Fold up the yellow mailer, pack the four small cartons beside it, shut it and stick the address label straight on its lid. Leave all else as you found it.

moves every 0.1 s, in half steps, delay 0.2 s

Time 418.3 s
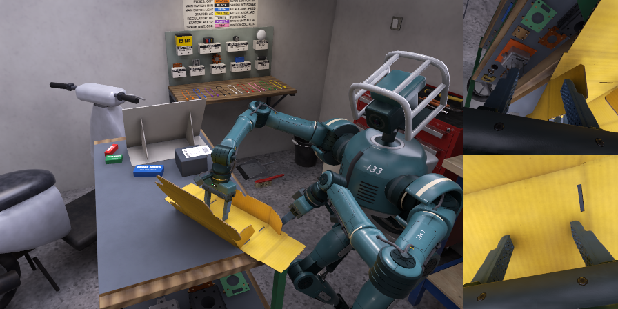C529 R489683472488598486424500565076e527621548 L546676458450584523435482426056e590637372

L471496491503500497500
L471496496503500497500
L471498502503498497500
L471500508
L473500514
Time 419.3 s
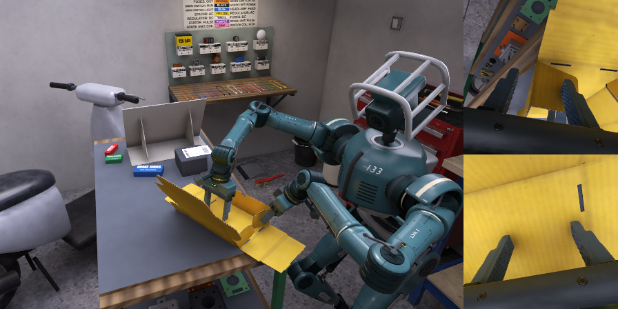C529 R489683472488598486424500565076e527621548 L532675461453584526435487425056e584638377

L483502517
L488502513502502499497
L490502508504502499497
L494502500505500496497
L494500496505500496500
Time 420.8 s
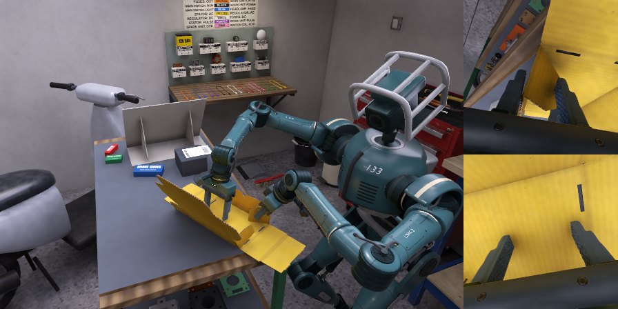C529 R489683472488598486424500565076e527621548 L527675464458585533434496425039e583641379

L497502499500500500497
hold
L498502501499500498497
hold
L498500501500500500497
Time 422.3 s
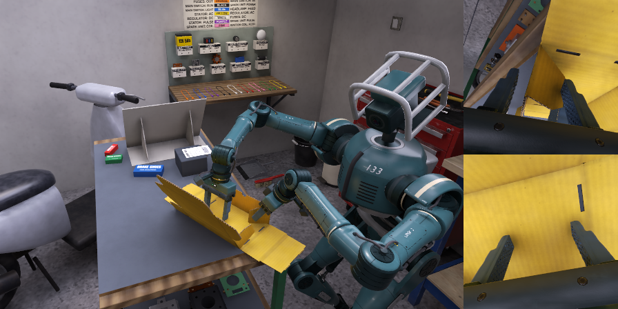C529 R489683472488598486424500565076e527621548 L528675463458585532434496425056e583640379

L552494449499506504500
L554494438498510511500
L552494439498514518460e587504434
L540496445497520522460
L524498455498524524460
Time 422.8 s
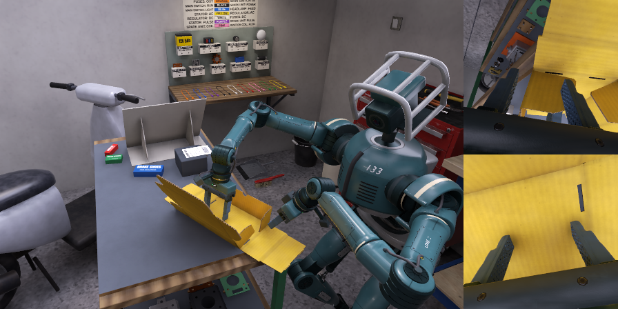C529 R489683472488598486424500565076e527621548 L542673450453581535430489429055e600641364

L516502462498524524460
L510504464498524524463
L507504468498524524500
L509504471498526524500
L507506472498526524500
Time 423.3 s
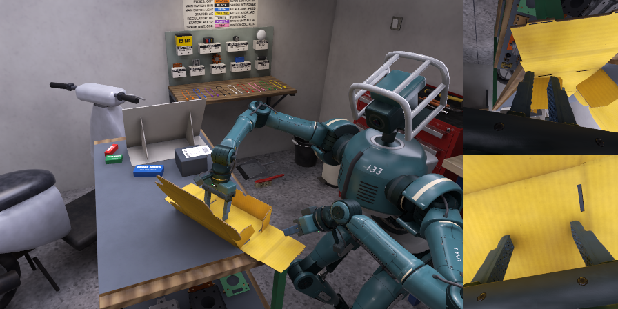C529 R489683472488598486424500565076e527621548 L547673439444569545421470447010e622646354

L505506473498524524500
L505508473499524526500
L504508471499524526500
L505508466497522527500
L505508466498520529500
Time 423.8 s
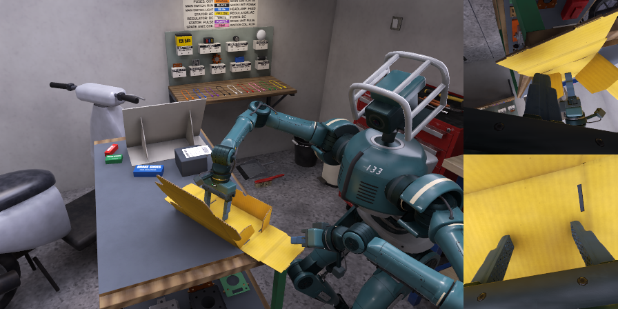C529 R489683472488598486424500565076e527621548 L549675431441556558420450467000e640648352

L505510466498520530500
L505510466498520530500
L504514469498520529500
L503516473496520529500
L503524478496520531500
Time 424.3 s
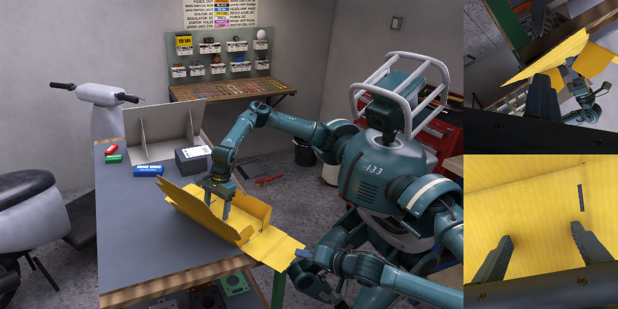C529 R489683472488598486424500565076e527621548 L551678422439540568432429482000e652649352

L501534485498522529500
L492542496499520526500
L482548509497516522500
L475538520498510513500
L473522525
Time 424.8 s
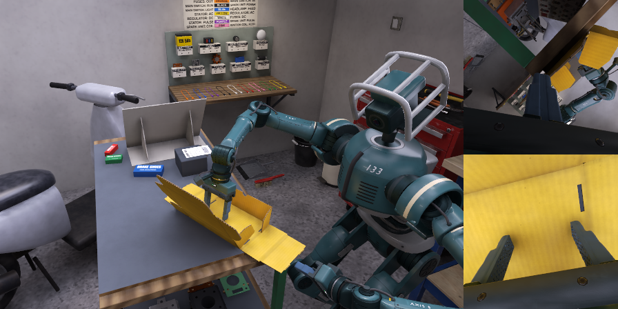C529 R489683472488598486424500565076e527621548 L550687419444527578450413494000e651657353

L482510519
L492504507498500501500
hold
hold
L494494506e490492497
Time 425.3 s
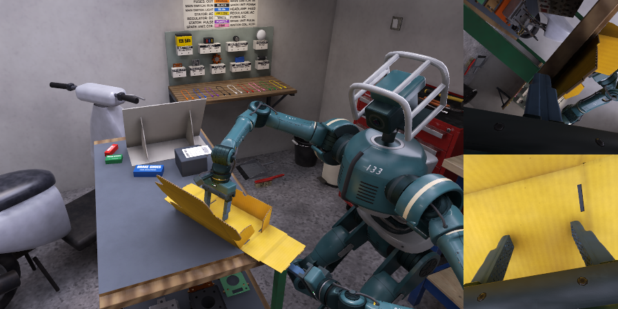C529 R489683472488598486424500565076e527621548 L546690423445526579453412495000e646662354

L488486513
L484476514
L485468512501500497500
L487462511503500497500
L487460511
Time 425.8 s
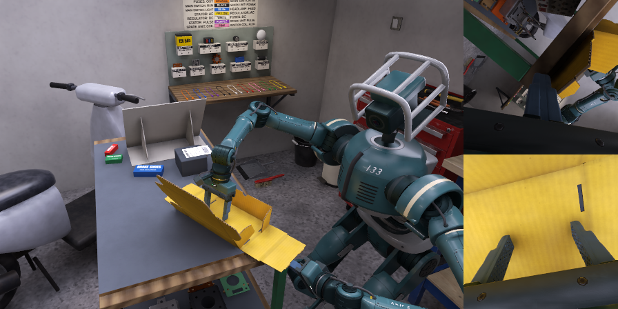C529 R489683472488598486424500565076e527621548 L544685425445526579452412495000e643660353

L486462514499500503500
L480466516495502508500
L477468519493504511500
L473472520494502513500
L470478524495502515500
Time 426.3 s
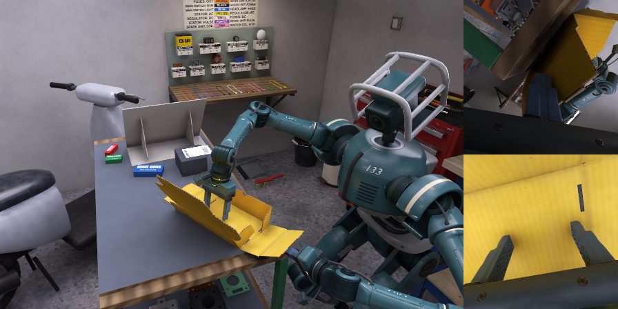C529 R489683472488598486424500565076e527621548 L540675429445525579456410498000e638657353

L467484527495502515500
L465492527495502517500
L466500529496502518500
L468502529497500520500
L468502529497500520500
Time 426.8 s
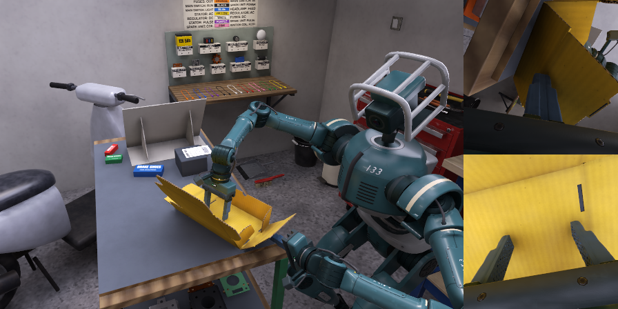C529 R489683472488598486424500565076e527621548 L532671436443520579471404503000e628661355

L469500526496502523500
L470500524496502523500
L475498520498500518500
L482500515500500513500e483516511
L490502508
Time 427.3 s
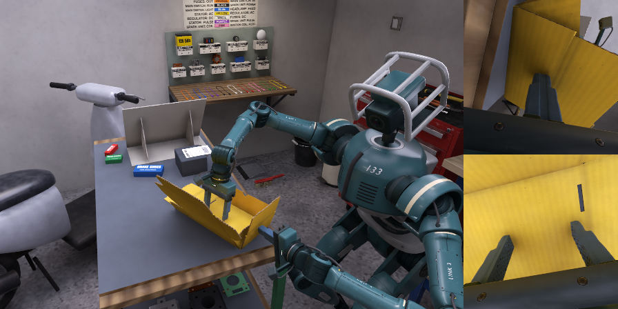C529 R489683472488598486424500565076e527621548 L524670442440510579491401506000e621669359

hold
hold
L493498505500500500514
L491492510499500498524
L490486508497500497500
L493482505494500496529
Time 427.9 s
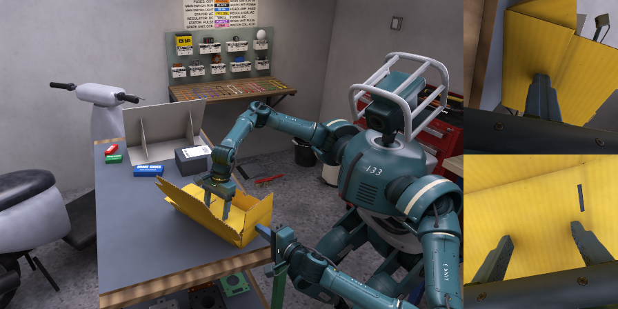C529 R489683472488598486424500565076e527621548 L523670444440508579494400506005e618669360

L495482504493500492500
L495484504492500490523
L493486505489500487500
L493490505485500482509
L492494507482498479500
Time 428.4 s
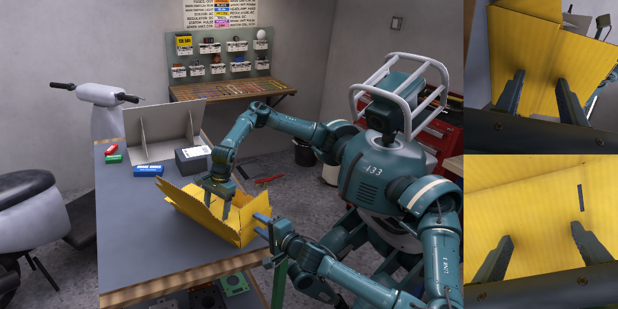C529 R489683472488598486424500565076e527621548 L521666445441518579487402512049e614656358

L492500507477494478500
L492504507475492477500
L490506508474492475500
L489508506471492474500
L491510505470492475500
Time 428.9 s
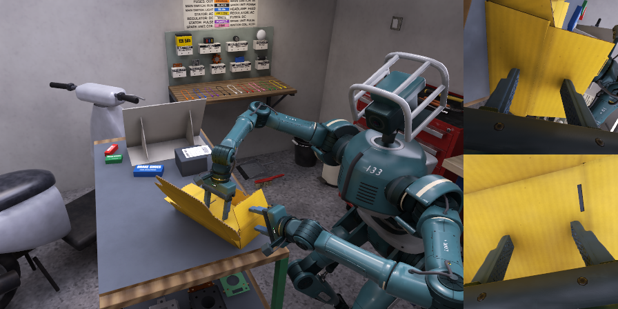C529 R489683472488598486424500565076e527621548 L520664446443544570467410529054e607631360

L491512505470492475500
L491516505471492474500
L493516505472494476500e463450545
L493516505475494479500
L495514504484496486500
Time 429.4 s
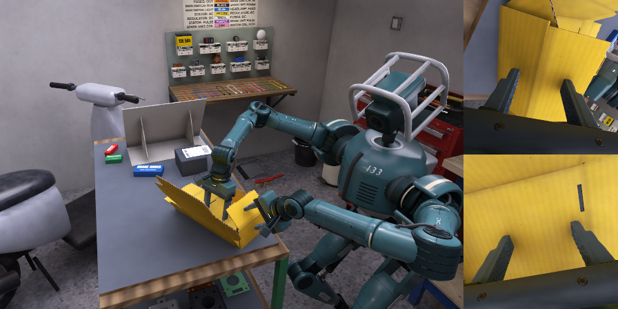C529 R489683472488598486424500565076e527621548 L518666448452572550446431547054e598614371

L498510501494500494500
hold
hold
hold
L502510499499498498493
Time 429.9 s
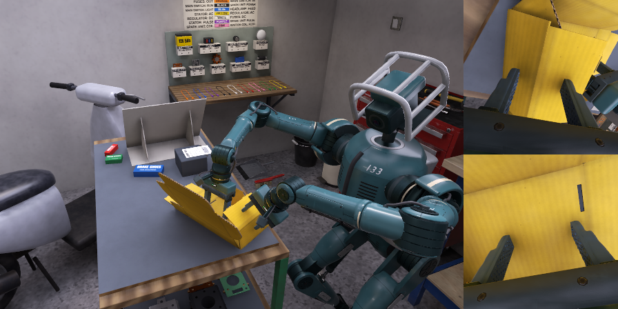C529 R489683472488598486424500565076e527621548 L518667448456579542440439553055e596611374

L507510495497496499489
L508510493495496498500
L506512494494498496500
hold
hold
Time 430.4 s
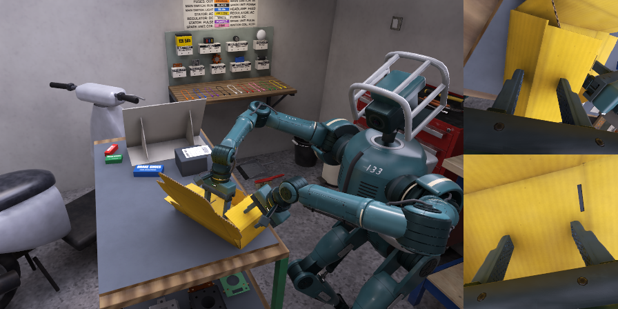C529 R489683472488598486424500565076e527621548 L519666447454580539440440552044e597609374

R499492503 L502512499
R496468501501500497460 L502510499
R496440499499504496460
R499428503496508495460
R496440506493516488460 L502508499
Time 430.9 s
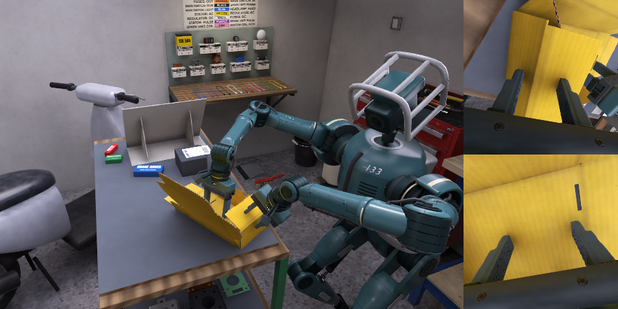C529 R489678473490599487424501565070e527619547 L519666447454580539439440552044e597609374

R493458509491524480460
R489468510489526476460
R486470516487526477461
R483474519487528477500
R482478519489528476500
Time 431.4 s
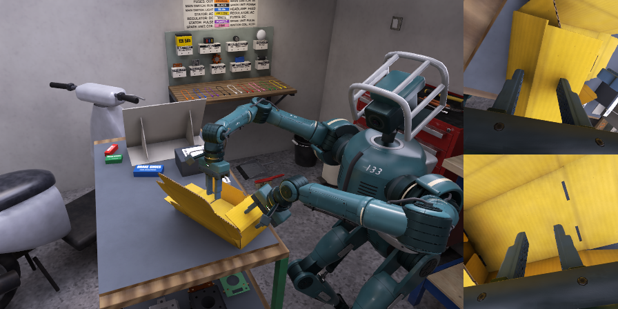C529 R487664475502598480439517578025e528617548 L519666447454580538439440552044e597609374

R481482518490528478500
R481484518488526479500
R478484516487526477500
R479488514489528476500
R480492509490528478500
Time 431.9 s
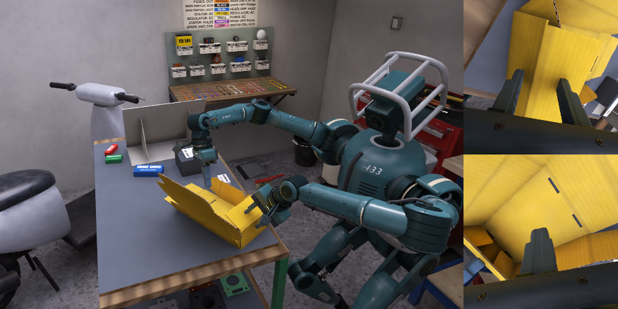C529 R482658480516593466467537587000e527620549 L519666447454580538439440553044e597609374

R482494509488526479500
R484494508487526477500
R484494508487528477500
R485494505490528478500
R485496505490526478500
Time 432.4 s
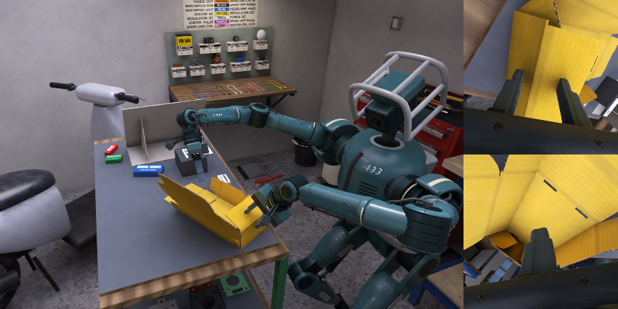C529 R477655483525583451500551586000e526623549 L519666447454580538439440553044e597609374

R484496504487526477500
R485496505487528477500
R485494505487528477500
R485494505488528479500
R484496504490526478500
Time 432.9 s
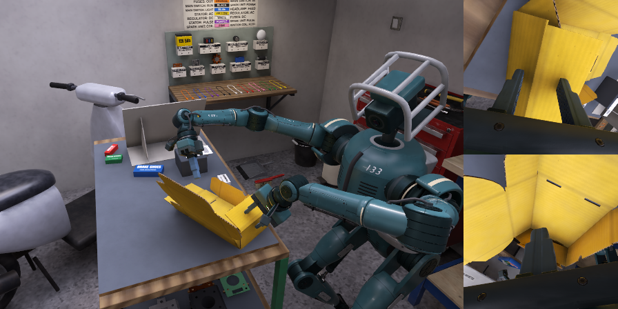C529 R473654484527571435534556576000e526627551 L519666447454580538439440553044e597609374

R483496506489526476500
R482496504487528477500e504506518
R482496504487528477500
R482494502488526479500
R480494503488526479500
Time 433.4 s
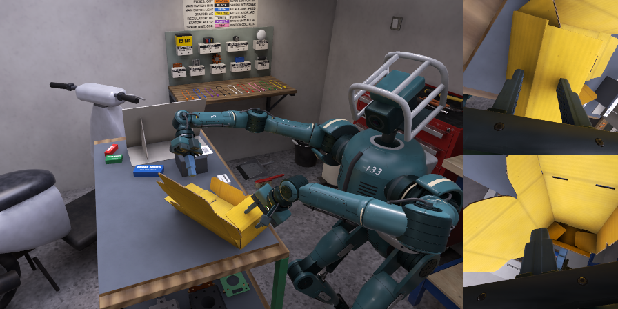C529 R469652486522558422563553557000e527630555 L519666447454580538439440552044e597610374

R478496504487528477500
R477496502487528477500
R477496500488526479500
R475496501490526478500
R473498501489528476500
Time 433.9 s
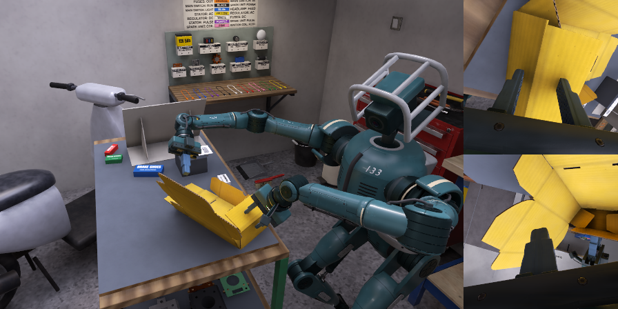C529 R463651486511545411585542532000e528633560 L519666447454580538439440552044e597610374

R471498498487528477500
R468498493487528477500
R465498485488528479500
R459498470488528479500
R458500460490524478500
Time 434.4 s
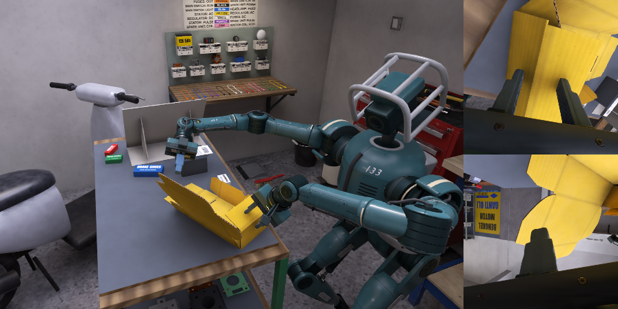C529 R455650486496534406597523504000e528636562 L519666447454580538439440552044e597610374

R471500472493516488500
hold
R498500501
hold
R496502495499502498500
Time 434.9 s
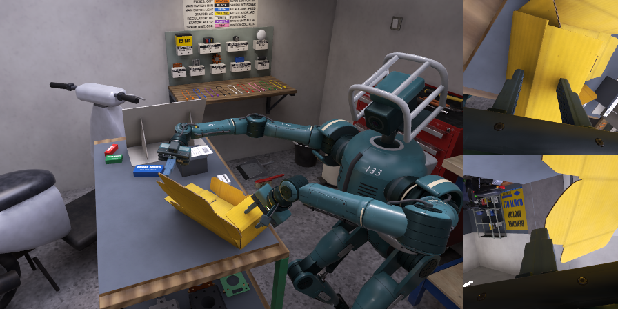C529 R448649480485529405599511488000e526637558 L519666447454580538439440552044e597610374

R482502473496510489500
R468502446491520482500
R467508427493518486500
R477516423
R487518435499504498500
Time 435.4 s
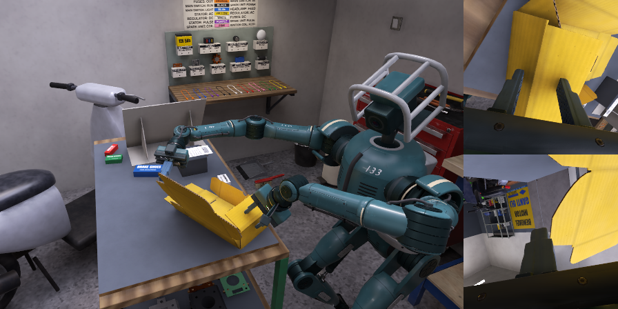C529 R443650471479526406598502479000e524638549 L519666447454580538439440552044e597610374

R494512453
R502504476 L500506500
R514498491 L500504500
R520492508
R526490514e506484551
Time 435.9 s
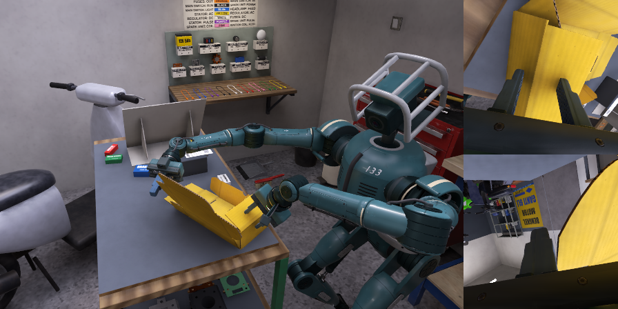C529 R441653458477526406597500476000e523639541 L519666447455580538439441552044e597610374

R525488521 L503504501
R524490525
R521494529 L501506502
R521494529
R522494526
